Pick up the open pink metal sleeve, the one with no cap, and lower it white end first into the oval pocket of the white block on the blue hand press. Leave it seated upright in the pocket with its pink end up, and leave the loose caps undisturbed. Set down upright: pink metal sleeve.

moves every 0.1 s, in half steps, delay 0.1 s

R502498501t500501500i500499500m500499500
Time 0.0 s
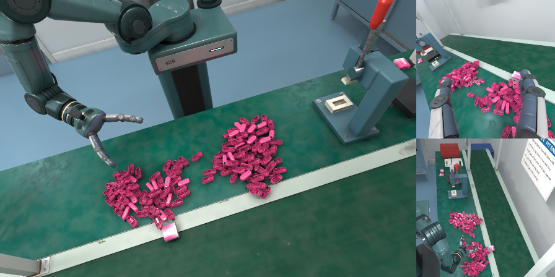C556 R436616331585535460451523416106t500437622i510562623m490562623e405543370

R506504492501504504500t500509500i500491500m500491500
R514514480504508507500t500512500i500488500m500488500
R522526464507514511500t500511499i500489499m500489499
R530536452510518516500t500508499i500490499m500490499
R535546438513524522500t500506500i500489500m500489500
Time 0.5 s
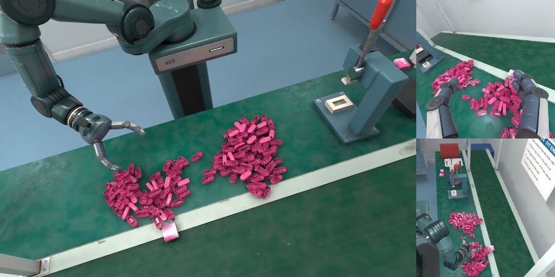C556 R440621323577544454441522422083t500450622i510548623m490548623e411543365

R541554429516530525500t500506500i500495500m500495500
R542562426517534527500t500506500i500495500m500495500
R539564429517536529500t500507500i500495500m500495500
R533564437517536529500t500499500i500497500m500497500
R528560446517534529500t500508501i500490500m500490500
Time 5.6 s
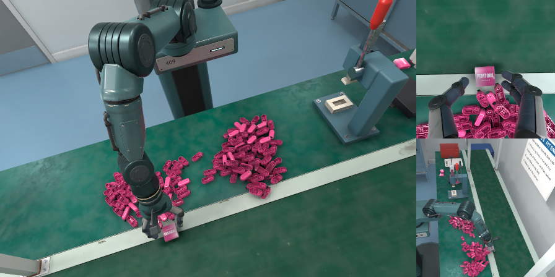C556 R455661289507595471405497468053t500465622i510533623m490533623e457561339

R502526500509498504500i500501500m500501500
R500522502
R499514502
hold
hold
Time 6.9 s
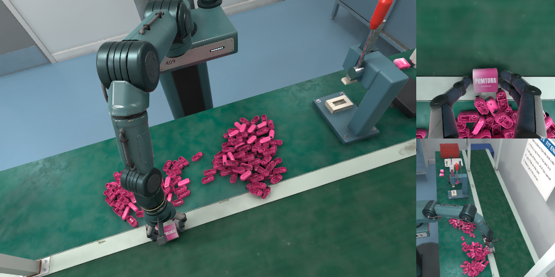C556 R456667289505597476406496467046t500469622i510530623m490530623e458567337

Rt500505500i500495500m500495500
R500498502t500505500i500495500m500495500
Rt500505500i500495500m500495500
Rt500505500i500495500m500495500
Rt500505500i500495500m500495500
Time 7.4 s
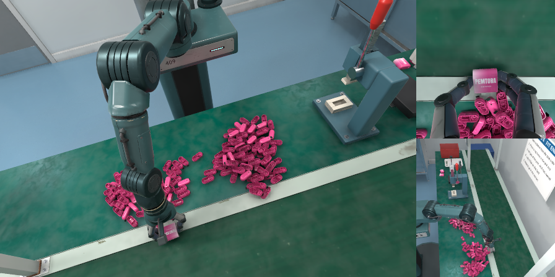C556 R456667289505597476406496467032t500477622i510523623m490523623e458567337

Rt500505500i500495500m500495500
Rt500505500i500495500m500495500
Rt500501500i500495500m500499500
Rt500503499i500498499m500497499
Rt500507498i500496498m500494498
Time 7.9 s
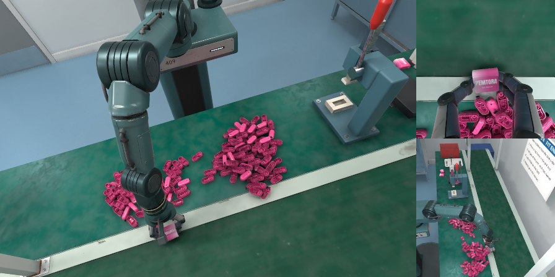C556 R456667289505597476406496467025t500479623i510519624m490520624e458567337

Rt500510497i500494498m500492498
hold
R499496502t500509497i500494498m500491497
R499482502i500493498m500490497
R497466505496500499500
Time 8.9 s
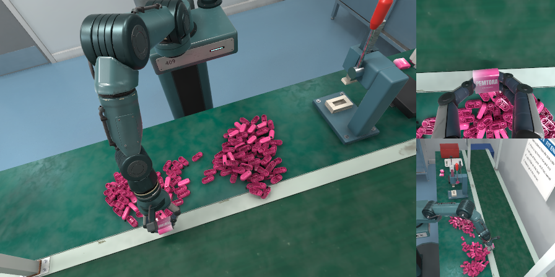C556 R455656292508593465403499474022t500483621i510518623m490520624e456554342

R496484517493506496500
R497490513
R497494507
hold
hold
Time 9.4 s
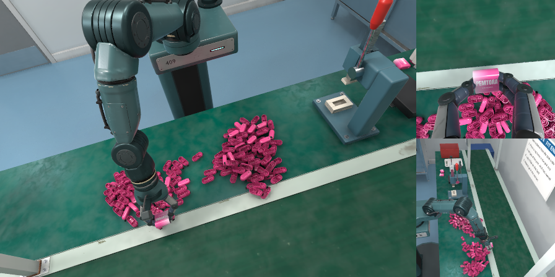C556 R454654294509592462403500477022t500483621i510518623m490520624e457553345

R511492512494496499500
R525484521489492498500
R544480531485488497500
R554480539483484496500
R564480547480478494500
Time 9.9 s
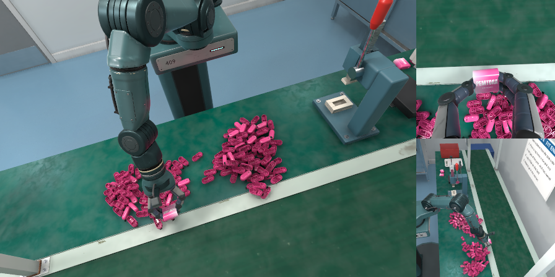C556 R463650300515587454405499468022t500483621i510518623m490520624e466551355

R573482551480472494500
R576486552485468495500t500506498m500490496
R576490552489466496500
R573492551493464496500
R573492549497462497500e519488512
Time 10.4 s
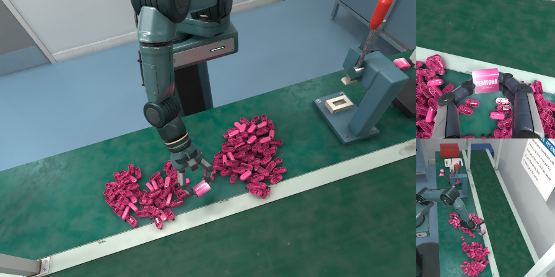C556 R484646314534580450419497442021t500483621i510518623m490519623e475550368

R571494547500462498500e519486504
R570496545500464500500
R568496546500464502500
R568496546500462502500
R568500544501462504500
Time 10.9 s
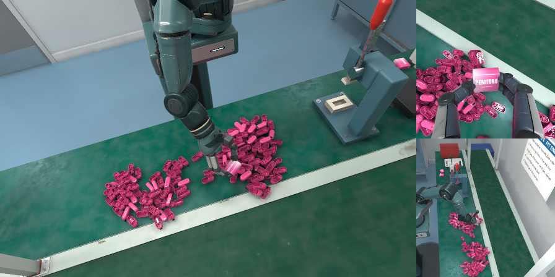C556 R504645327548580464444496417021t500483621i510518623m490519623e482547370

R565500542503462503500
R567500542503462505500
R568502544501464506500
R570506545502464508500
R571506547502464510500
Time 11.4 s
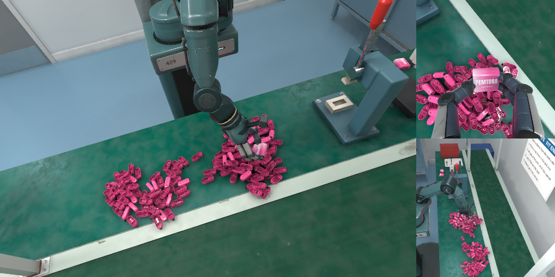C556 R524646339552584483477495403021t500483621i510518623m490519623e494546372

R573508547501466512500
R573512547499466515500
R575514548498468517500
R575518548498470519500
R573524547497474521500
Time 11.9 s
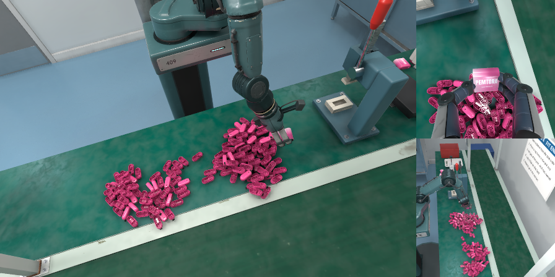C556 R544650353542591498509494401021t500483621i510518623m490519623e512546377

R568530544493478524500
R560536537493484524500
R546540530493490524500
R530538522494494520500
R518532514495498515500
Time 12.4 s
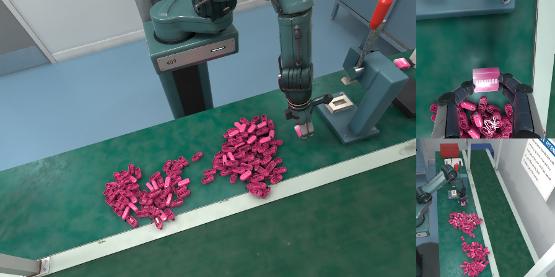C556 R559661362520598497524492403021t500483621i510518623m490519623e531552379

R513528511495500514500
R510528508494500512500
R506526507497500513500
R499520504496502511500
R496512501497502507500
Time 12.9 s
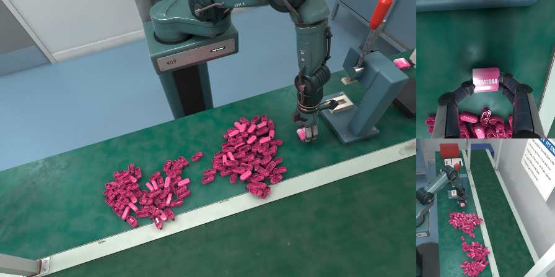C556 R561668363508599493525492404021t500483621i510518623m490519623e537559382

R496506501499500502500
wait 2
Rt500505500m500492498
Rt500502500i500497499m500496499
Rt500499500i500501500m500501500
Rt500498500i500502500m500502500
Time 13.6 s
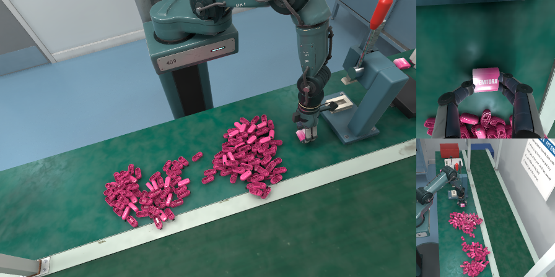C556 R561669363507599493525491404021t500483621i510518623m490519623e538560382

R498498500t500496500i500503500m500503500
Rt500495500i500504500m500504500
Rt500488501i500510500m500510500
Rt500478501i500520500m500516500
Rt500477500i500516500m500513500
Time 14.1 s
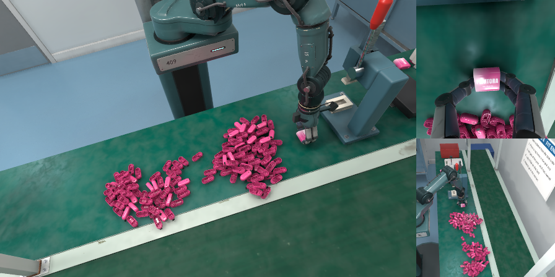C556 R561669363507599493525491404036t500476621i510526623m490527623e538560382

Rt500479500i500509500
Rt500484499i500502500
hold
Rt500495500m500501500
Rt500499500
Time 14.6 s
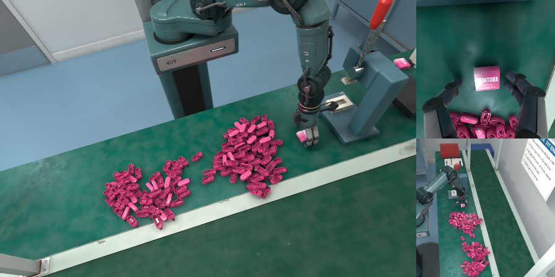C556 R561669363507600493525492404070t500453621i510538623m490537623e538560382

Rt500502501
Rt500503501
Rt500505501
Rt500506501
R498500499t500508501
R498496499500510500500t500509501
R498490499500526502500t500509501
R498486500503542503500t500504500
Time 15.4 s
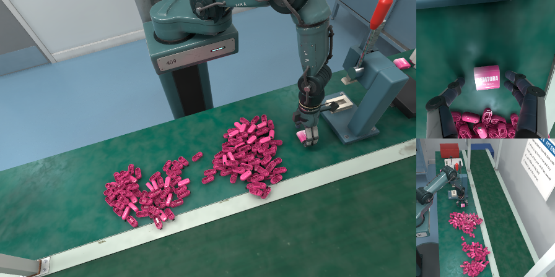C556 R561668363506600493516492402062t500461623i510538623m490537623e538559383

R499488502503556503500t500501500
R500490500502566501500t500499500
R500490500502568501500
R500490500504568501500
R498492500504570499500
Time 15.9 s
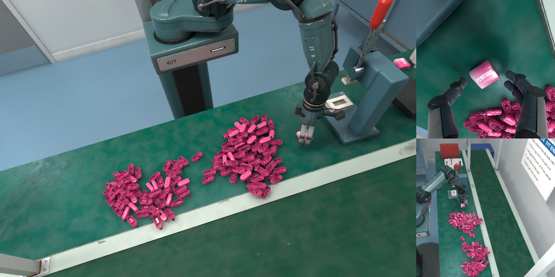C556 R561666363500600495464495407061t500462623i510538623m490537623e538559385

R498492499504570499500
R500490498502568500500
R500492500502564500500
R501492498501558498500
R501494498503550497500
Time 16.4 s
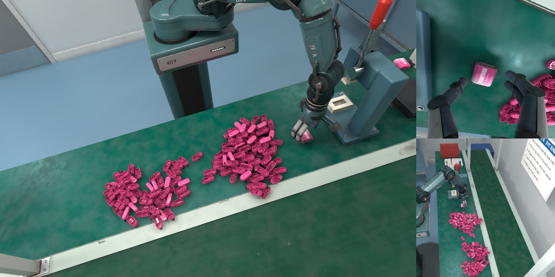C556 R562663362499600498413498451061t500462623i510538623m490537623e537559385

R501494498501542498500
R499496496502532500500
R500498498502522500500
R500498500500514500500
hold
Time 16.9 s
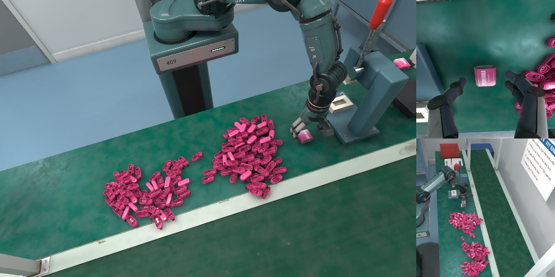C556 R562663361500600500403500476061t500462623i510538623m490537623e537560385

hold
R498498500500500498500
hold
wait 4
R496498501
hold
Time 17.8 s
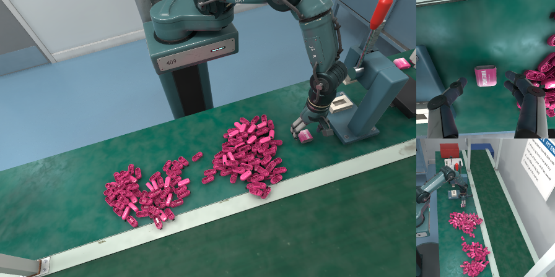C556 R562663361500600500403500477061t500462623i510538623m490537623e537560385

hold
R498512499500496500500t500501500i500498500m500498500
R497524495500494500500t500502500
R497526497500494500500t500506499i500495500m500495500
R498520499t500501500i500499500m500499500
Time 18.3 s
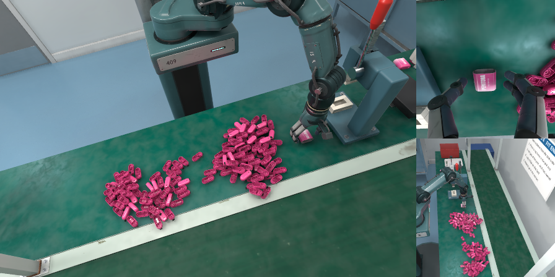C556 R562667360500600500403500474057t500464622i510536623m490535623e537563383

R498510500i500499500
hold
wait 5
Rt500505500i500495500m500495500
hold
R499500502i500495500m500495500
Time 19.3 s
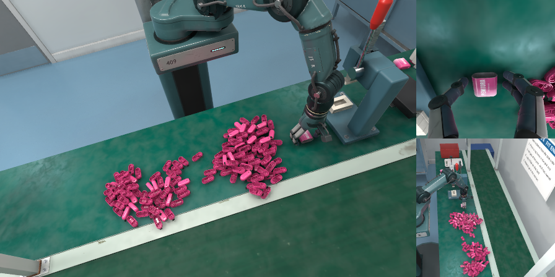C556 R562669360500600500403500474055t500464623i510534623m490534623e538564383

Rt500505500i500495500m500495500
Rt500505500i500495500m500495500
R498498500t500505500i500495500m500495500
Rt500506500i500495500m500495500
Rt500506500i500495500m500495500
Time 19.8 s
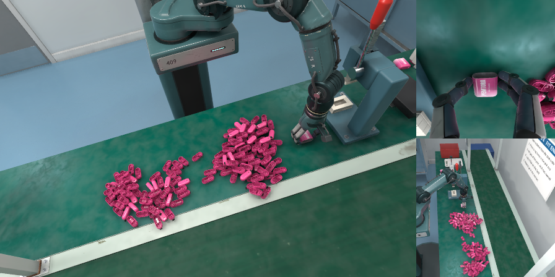C556 R562669360500600500403500474039t500473623i510526623m490526623e538565383

Rt500501499i500499500m500499500
Rt500505498i500497499m500497499
Rt500508498i500494499m500495499
Rt500511497i500493498m500493498
hold
Ri500492498m500492498
hold
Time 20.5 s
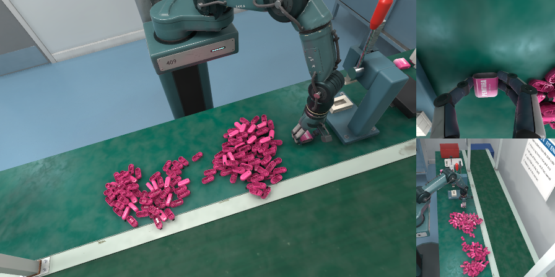C556 R562669360500600500403500474035t500475622i510525623m490525623e538565383

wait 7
R498482500
R498466500
R499458502
R499456502
R496462501
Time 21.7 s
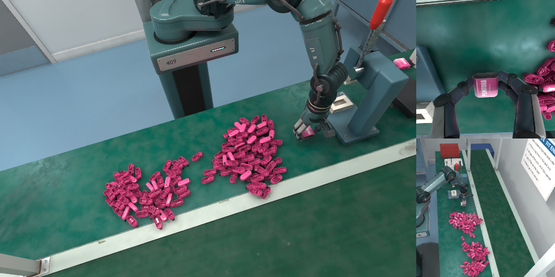C556 R563661361500600500403500474035t500475622i510525623m490525623e536558385

R498468500
R498482500
hold
R499498502
hold
hold
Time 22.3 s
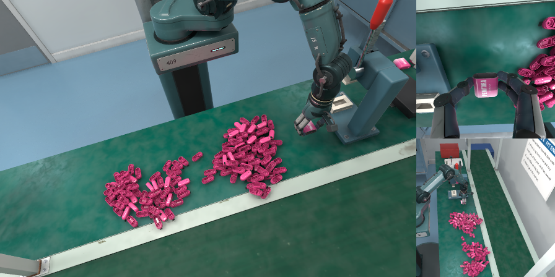C556 R563657361500600500403500474035t500475622i510525623m490525623e535555386

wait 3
Re504496489
hold
Re501494485
R499494506497496497500
R501490512494490491500
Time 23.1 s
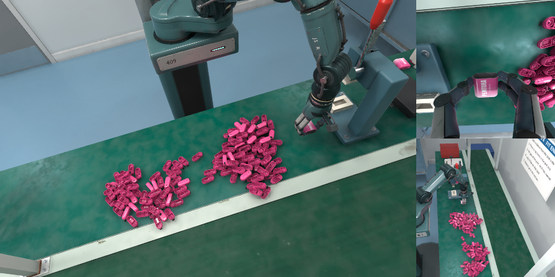C556 R563657360500600500404500474035t500475622i510525623m490525623e535553383

R505488521489488486500
R507486531483486481500
R511484540480482474500
R515482548476482469500
R517482556476482467500
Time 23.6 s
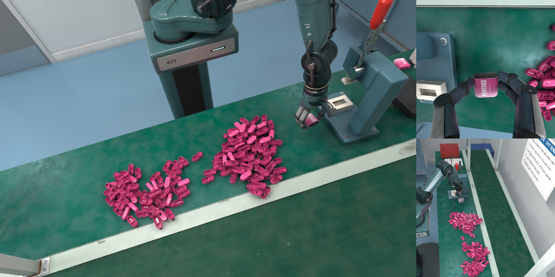C556 R566653368519597486409512460035t500475622i510525623m490525623e535545391

R521482563475482465500
R526484568470484470500
R528486567464486476500
R524488560459488483500
R521490555457488490500
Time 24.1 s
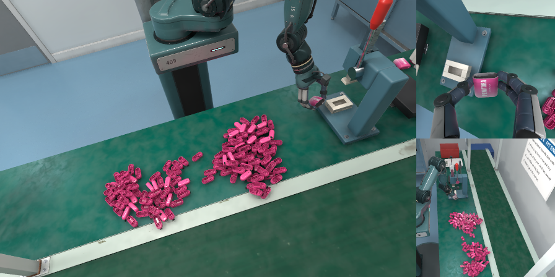C556 R573649385547581466422521441035t500475622i510525623m490525623e543546408

R520494549454490494500
R519496545454492498500
R519496545453492501500
R521498544453494501500
R523500544452500499500
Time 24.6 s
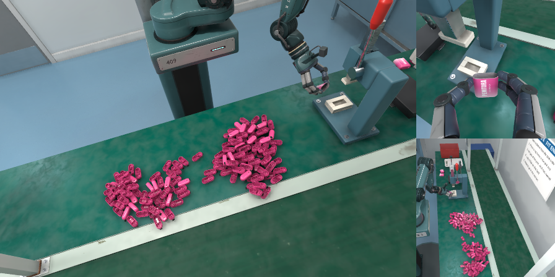C556 R579647398554559440429495430035t500475622i510525623m490525623e551558434

R523500544454504498500
R529504547458512495500
R537510545460520489500
R537516526472528484500
R533520499485532481500
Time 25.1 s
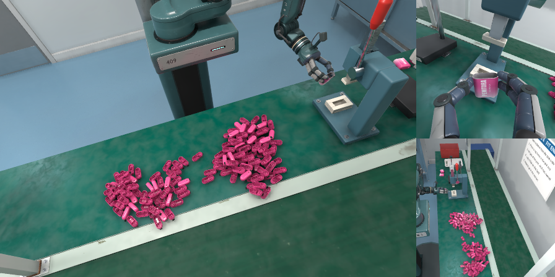C556 R588648410548527417421473446035t500475622i510525623m490525623e552578455

R528518477495534481500
R519512467500534484500
R513508460503526487500
R512506456506516490500
R512504456505508495500
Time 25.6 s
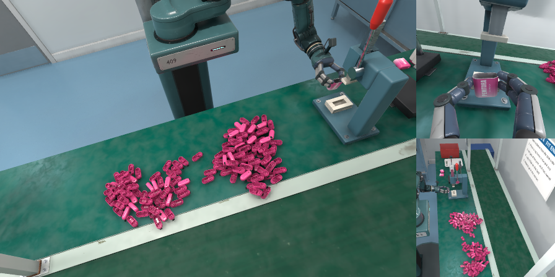C556 R593652402525519405405484472035t500475622i510525623m490525623e552590450

R510502457501504498500
R508500465
R506500474
R502498483
hold
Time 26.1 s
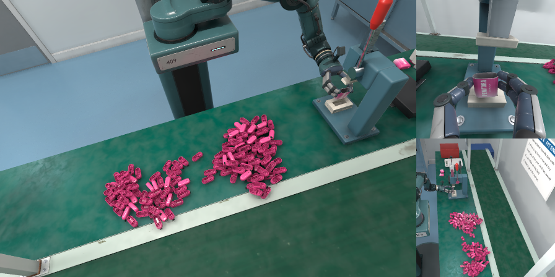C556 R596653394522520405404486475035t500475622i510525623m490525623e553592445

hold
hold
Rt500509498
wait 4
R497498497
hold
hold
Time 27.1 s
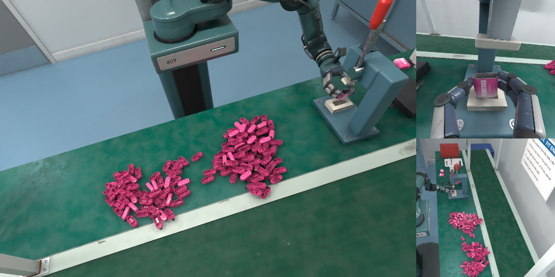C556 R596653393522520405404486475035t500475622i510525623m490525623e553592444

hold
R492502494498498499500
R489506490
R492506492498498499500
R495504495497498497500
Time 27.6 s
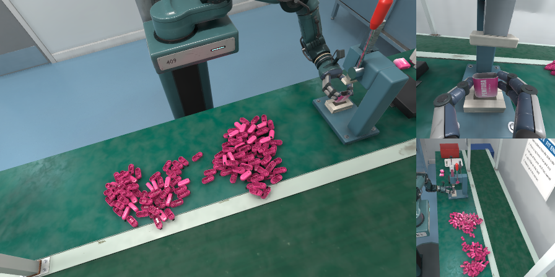C556 R595654391524518405405487474035t500475622i510525623m490525623e553593443

hold
R498500499
hold
hold
hold
R498500500498500500500
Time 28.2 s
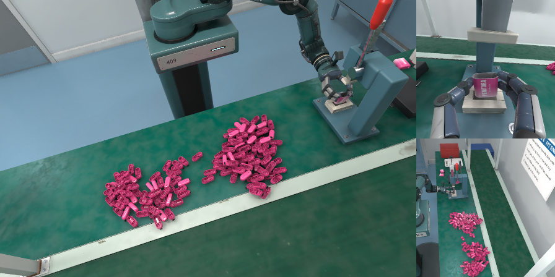C556 R595655391524517405404487473035t500475622i510525623m490525623e553594443

R499502502499500502500
R498502500
R498504499
R499504496
R501502496498500499500
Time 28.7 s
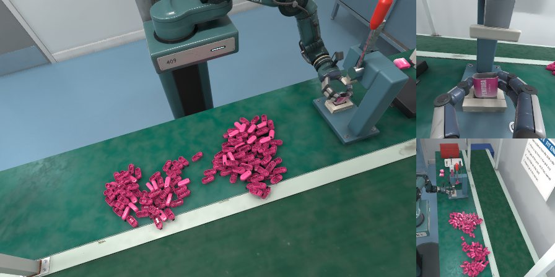C556 R596656391524517404405486473035t500475622i510525623m490525623e552596443

R500502498492500494500
R497504503489498488500
R493504504486498485500
R492506502486498483500
R494508501490500484500
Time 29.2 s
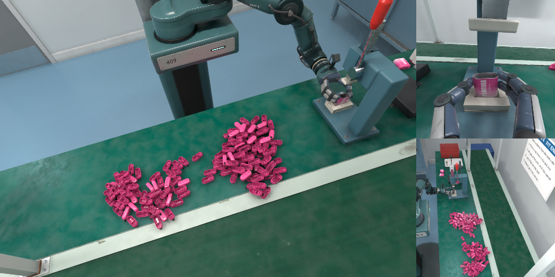C556 R596657392526506404404493474035t500475622i510525623m490525623e548607443

R492508502493500487500
R492506502
R494504499
hold
hold
